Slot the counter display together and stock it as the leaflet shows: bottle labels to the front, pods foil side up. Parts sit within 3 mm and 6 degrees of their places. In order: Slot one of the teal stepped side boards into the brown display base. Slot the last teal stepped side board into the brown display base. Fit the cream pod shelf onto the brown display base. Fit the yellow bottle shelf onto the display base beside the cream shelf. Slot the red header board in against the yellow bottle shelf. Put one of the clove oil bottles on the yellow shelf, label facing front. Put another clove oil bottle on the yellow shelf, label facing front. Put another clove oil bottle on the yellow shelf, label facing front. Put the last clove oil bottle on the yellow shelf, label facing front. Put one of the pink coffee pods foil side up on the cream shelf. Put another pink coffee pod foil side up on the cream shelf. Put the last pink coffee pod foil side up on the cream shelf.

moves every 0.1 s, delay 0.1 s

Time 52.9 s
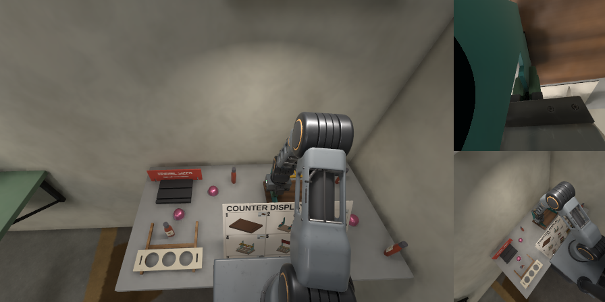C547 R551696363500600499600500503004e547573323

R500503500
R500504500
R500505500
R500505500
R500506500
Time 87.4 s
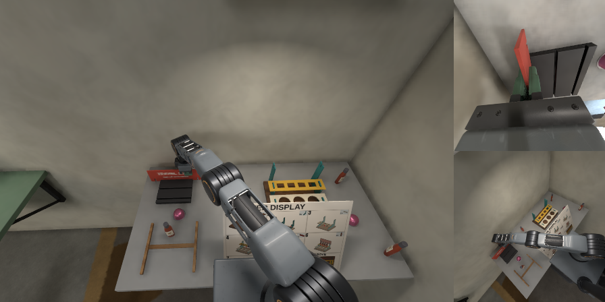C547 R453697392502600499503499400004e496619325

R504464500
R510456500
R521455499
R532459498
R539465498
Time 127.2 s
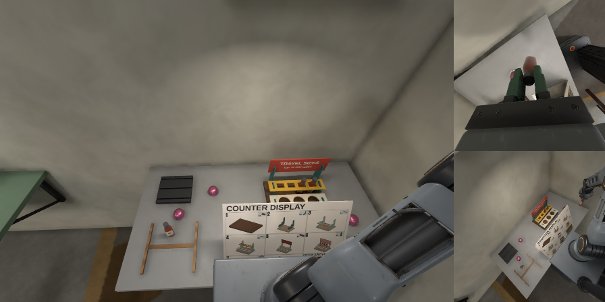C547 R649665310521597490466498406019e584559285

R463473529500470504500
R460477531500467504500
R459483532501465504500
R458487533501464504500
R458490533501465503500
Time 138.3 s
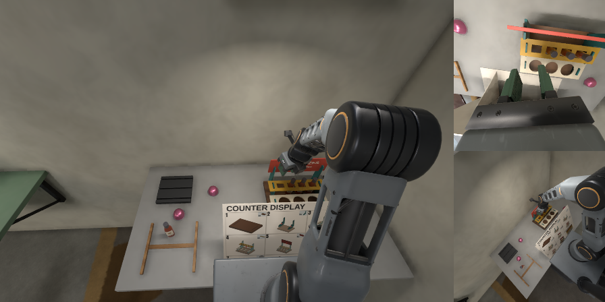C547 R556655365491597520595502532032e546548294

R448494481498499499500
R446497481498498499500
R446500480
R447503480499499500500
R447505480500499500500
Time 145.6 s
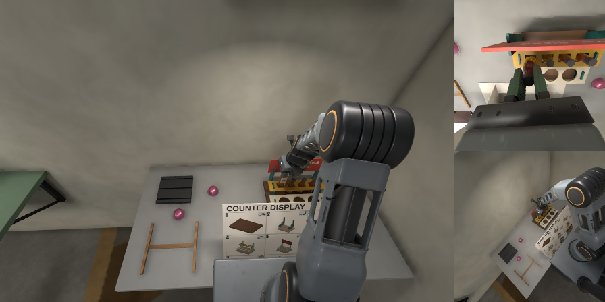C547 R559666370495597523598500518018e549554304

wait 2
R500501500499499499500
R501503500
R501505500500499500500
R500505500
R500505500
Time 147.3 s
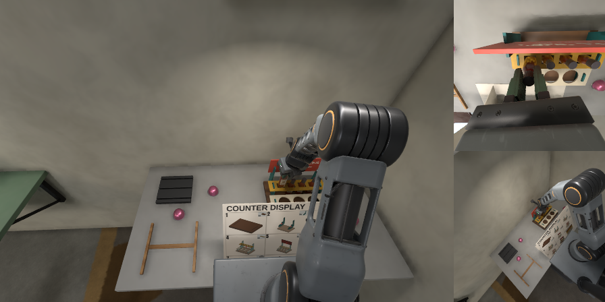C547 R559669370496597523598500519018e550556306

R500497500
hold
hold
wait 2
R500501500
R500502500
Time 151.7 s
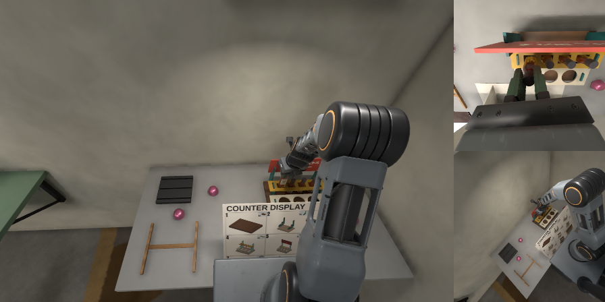C547 R559668370496597523598499520018e550555305

R498501501
R499501500500501501500
hold
R500502500
hold
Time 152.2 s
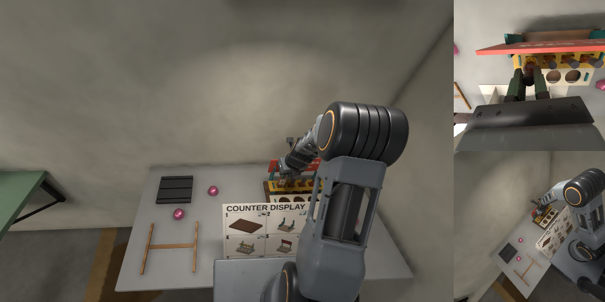C547 R558669370494597524599502516018e550555306

R500500500
hold
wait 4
R500499500
R500497500
hold
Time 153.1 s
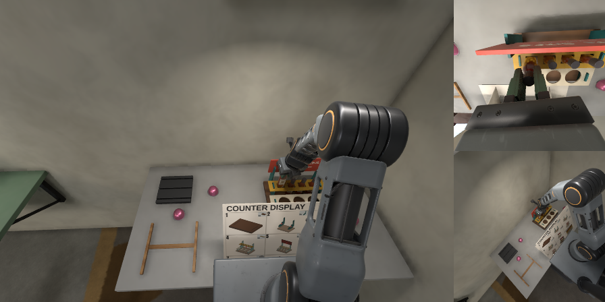C547 R558669370494597524599502516018e550555306

hold
hold
hold
R501501500500500499500
R502501500500499499500
R501501500
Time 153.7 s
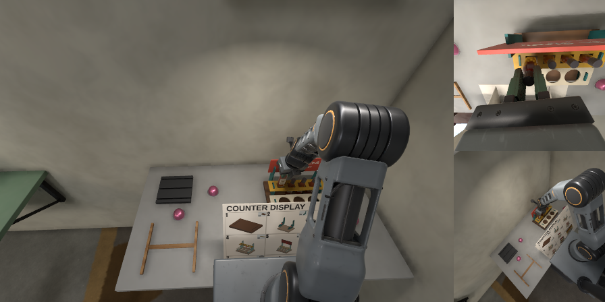C547 R559668370495597524599501517018e549555305

R500501500
R500502500
R500502500
R500502500
R500502500
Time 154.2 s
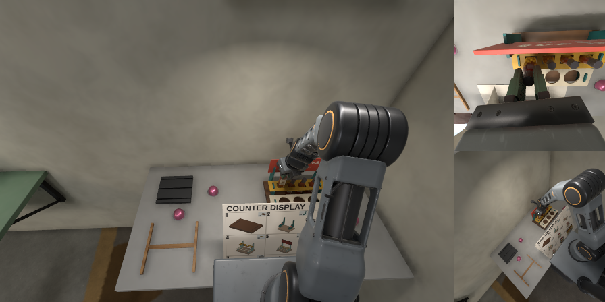C547 R559669370495597524598501517018e550556306

R500503500
R500505500
R500506500
R500505500
R500505500
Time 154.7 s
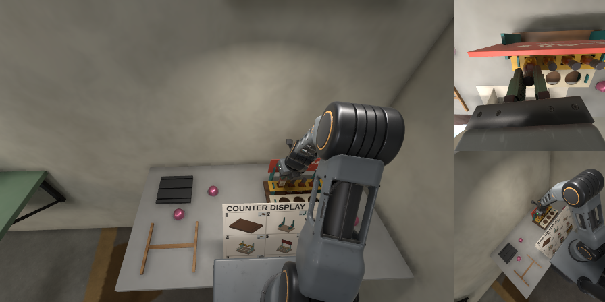C547 R559671370495597524598501517018e550557307

R500505500
R500505500
R500505500
R500506500
R500506500
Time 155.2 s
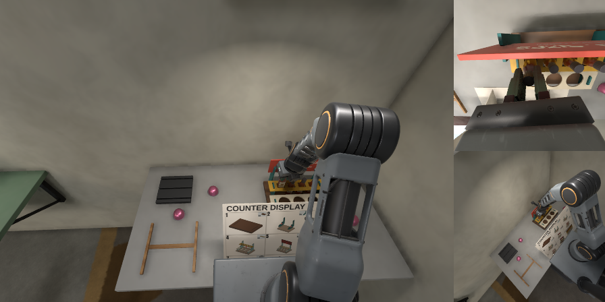C547 R559674370495597524598501517018e550558309

R500505500
R500505500
R500505500
R500505499
R500505499
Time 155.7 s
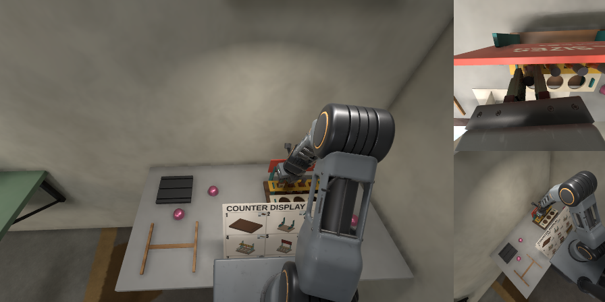C547 R559677370495597524598501517018e551560311

R500506500
R500506500
R500505500
R500505500
R501505500
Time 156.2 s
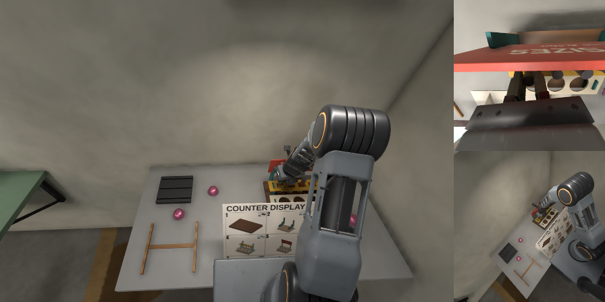C547 R559680370495597524598501517018e551562313

R500505500
R500505500
R500506500
R500506500
R500505500
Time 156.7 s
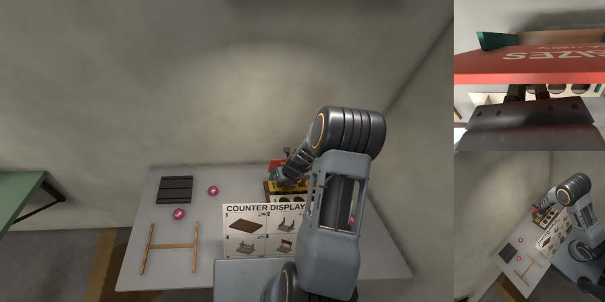C547 R559683370495597524598501517018e552564315

R500504500
R500503500
hold
R500500500
hold
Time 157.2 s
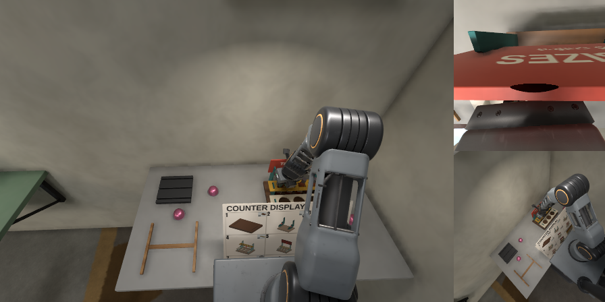C547 R559685370495597524598501517018e552565316

hold
hold
hold
hold
R500500500500500500514
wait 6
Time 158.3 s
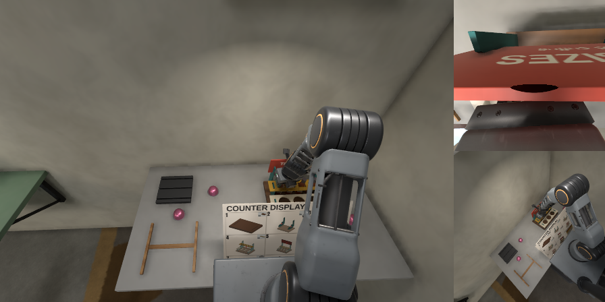C547 R559685370495597524598501517032e552565316

hold
R500489500
R500476500
R498463500500501502500
R494455500499502503500
R485453501497506506500
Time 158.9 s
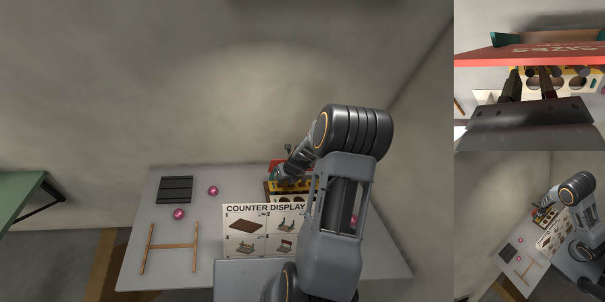C547 R558676370494597524599502517032e551559310

R474457501494511510534
R461469502489517513500
R451484503485521516500
R445498503483522517500
R444508502482522517500
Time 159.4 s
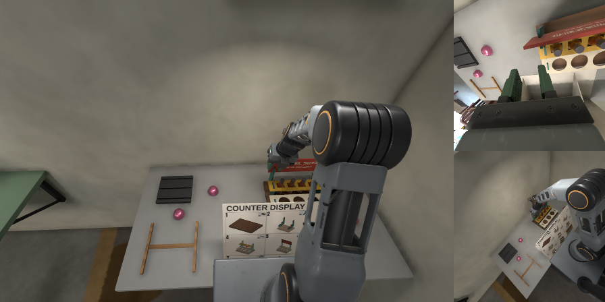C547 R542656371480597512597521491034e544552302

R446515502480521515500
R447520502479520514500
R447523502479519512500
R448524502479518511500
R449525502478517510500
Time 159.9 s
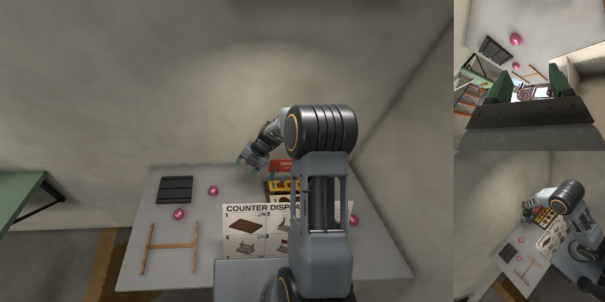C547 R513664372457590490578531446066e537562315

R450527502477517509500
R452529502477515508500
R455531502478513507500
R462536501481511505500
R470540501485509504500
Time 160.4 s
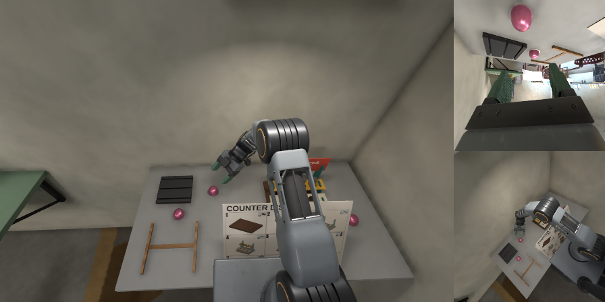C547 R487678373439573470555512417066e528582329

R483537500491505502500
R494531500497502501500
R499518500
hold
hold
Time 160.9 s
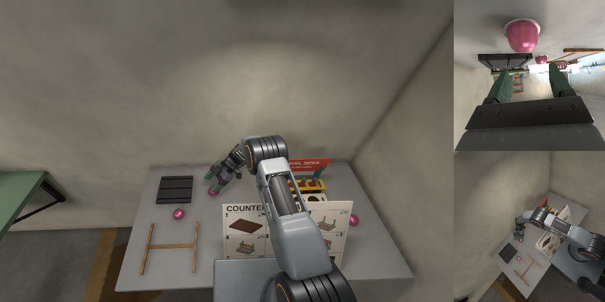C547 R479694373434566464548501412066e524600334

hold
hold
R501508501499501500500
R501517501499501499500
R500523501499500499500
R500524501
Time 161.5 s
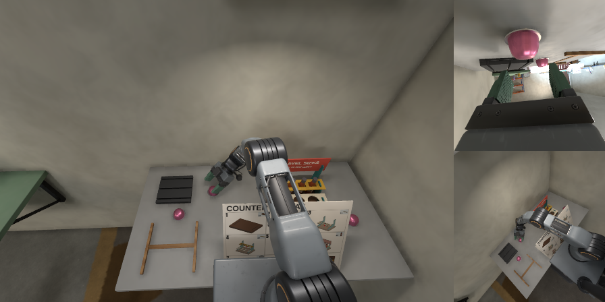C547 R479698374434566465547500412066e524603335

R500520500
R500514500
R500506500
hold
hold
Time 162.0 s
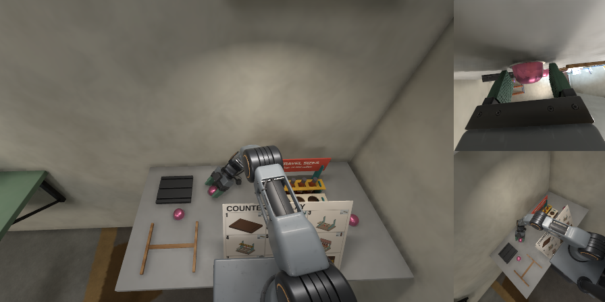C547 R479707374435567464548499412066e524611336

R500500500500500500478
hold
hold
hold
hold
hold
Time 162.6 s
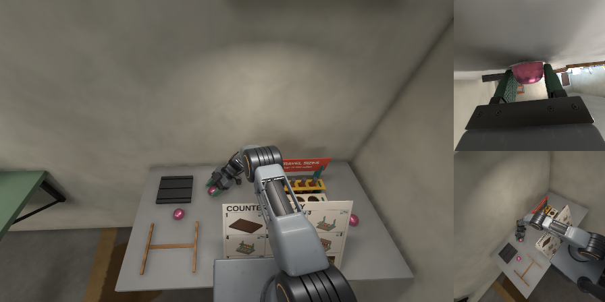C547 R479707374435567464547499412050e524611336

hold
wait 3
R501490500499500499500
R504480500498500496500
R513480500495499486500
R522486500491497476500
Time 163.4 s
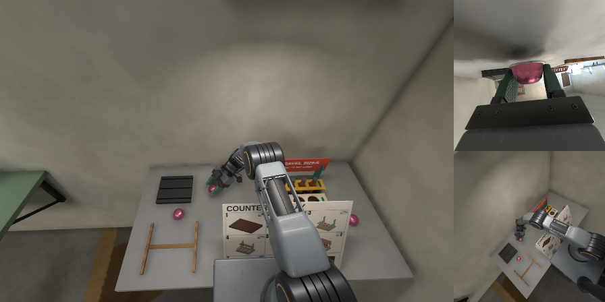C547 R481702374438569463547495412047e524607336

R527492501491497469500
R529496502494498466500
R531498502498499465500
R532499503502500465500
R533500504506500465500
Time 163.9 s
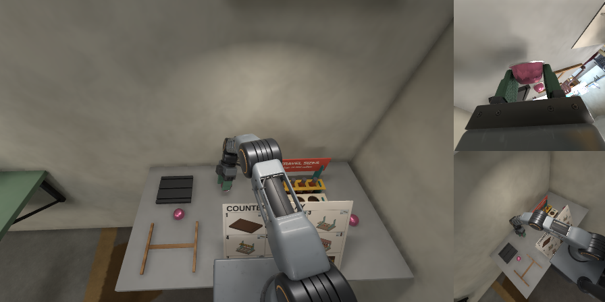C547 R495699374481586453538462415047e520602334

R533501504510500466500
R533501505514499468500
R533501506518498470500
R533503506521498473500
R533505507524497476500
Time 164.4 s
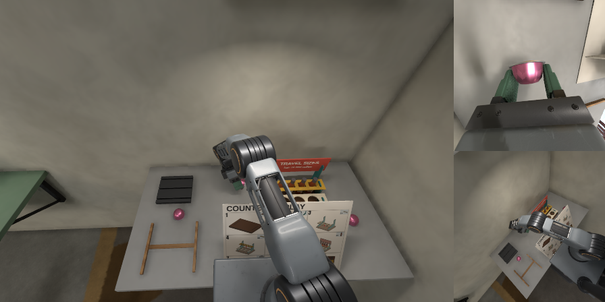C547 R512699377535589472514465407047e515598332

R529508507524495481500
R523512506522495487500
R513517503514496493500
R505518501506498497500
R501512500
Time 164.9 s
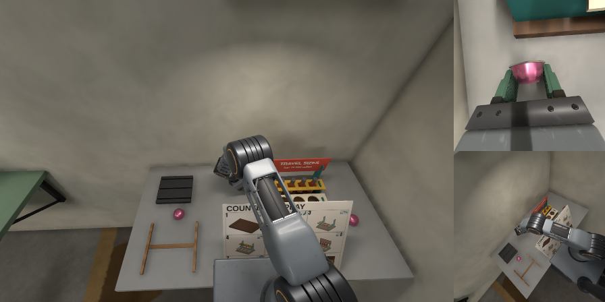C547 R526704380562578508514499401047e513597331

R500504500
hold
hold
R501502500500500501533
hold
hold
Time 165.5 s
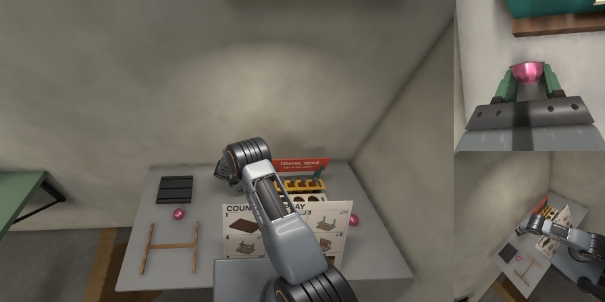C547 R526707380563577510514501401047e512599331

hold
hold
hold
hold
hold
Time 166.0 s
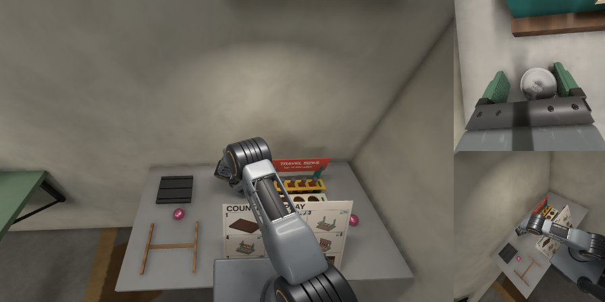C547 R527707380562578510514501401080e512599331

hold
hold
R500491500
R499482500499501501496
R497481499495503509500
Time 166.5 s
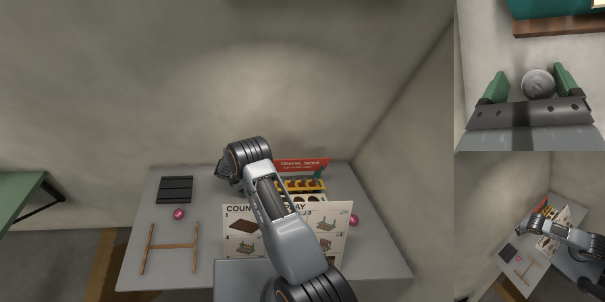C547 R527706380562578509514500401080e513598331

R495486497491506519500
R493490498492508526506
R491491499495509529514
R490491500500508530500
R490492501504508528500
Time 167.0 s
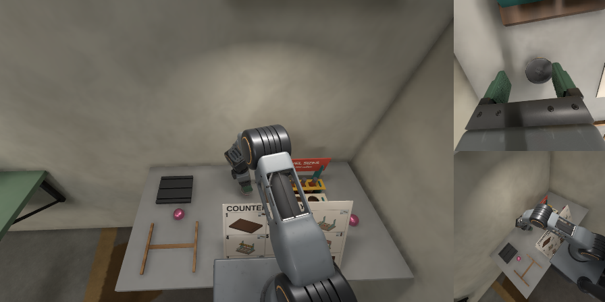C547 R523698379526596494504493400076e521587329

R493498501505506520500
R497504501505504512490
R499504501
hold
hold
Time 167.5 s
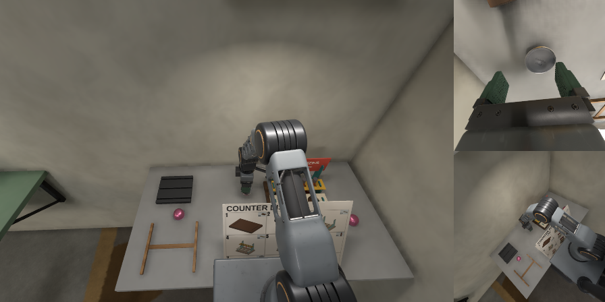C547 R520698379500600500497500400081e528582328

hold
hold
R503497493
R506494486
R507499485500500501500
R505506490
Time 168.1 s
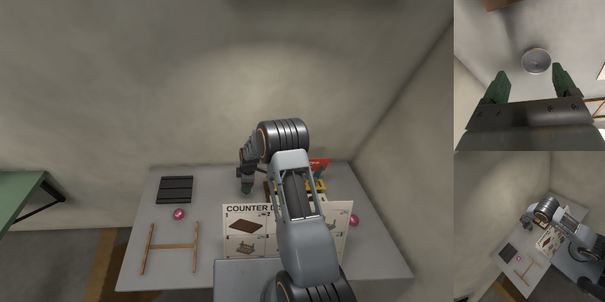C547 R521697377500600500497500400076e529579327

R503507495500500500500
hold
hold
hold
hold
R500507500500500499500
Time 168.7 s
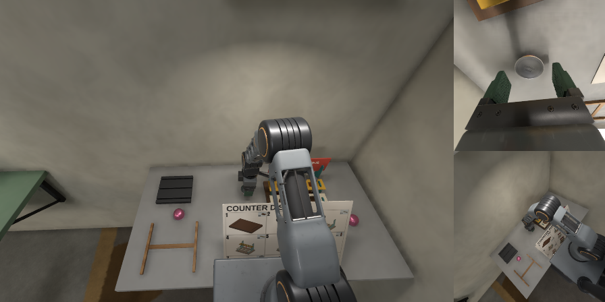C547 R523699373500600500497500400076e530579327

R500515499499500498500
R500516500
R500512500
R500506500
hold
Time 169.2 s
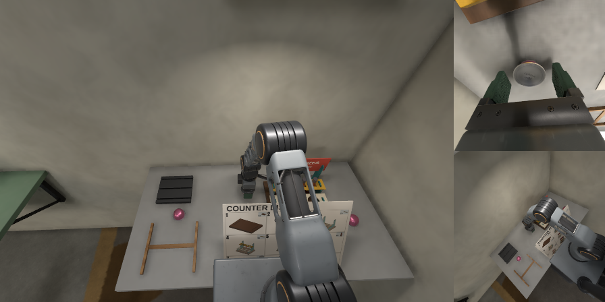C547 R523705373501600499497499400076e529584329

R500500500
R500500500500500500477
hold
hold
hold
hold
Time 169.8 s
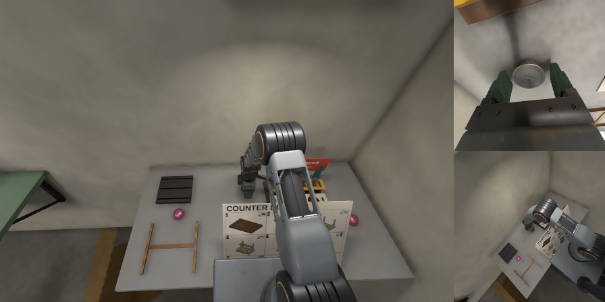C547 R523705373501600499497499400066e529584330

hold
hold
hold
R500489500
R500477500
R501465500
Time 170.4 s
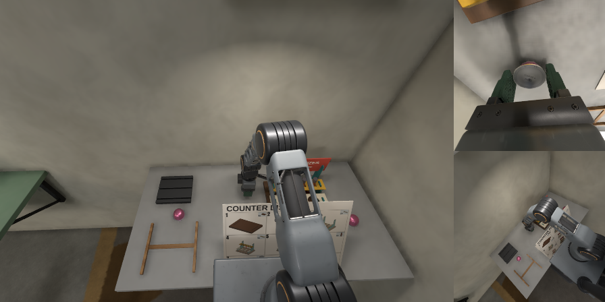C547 R523702373501600499497499400056e529583329

R502457500
R503451499
R504449498
R506449498
R509450498
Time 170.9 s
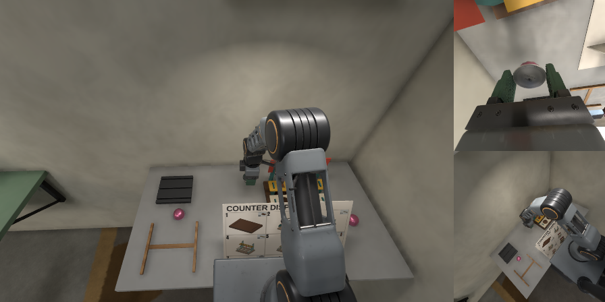C547 R524680373501600500497500400056e531567318

R513450497500500501500
R518454495
R529464492500499501500
R538477490
R545494489500499500500
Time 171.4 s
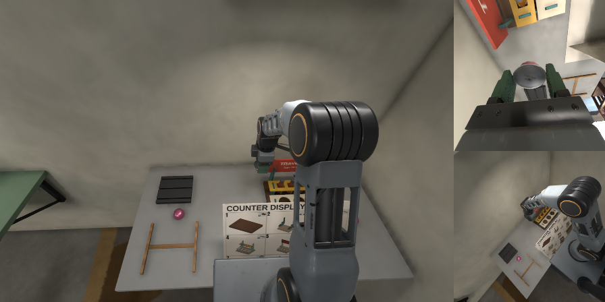C547 R533655370500600500498500400056e537553304

R547509488501498500500
R548516488
R548517487501499500500
R548517487502499500500
R547518487
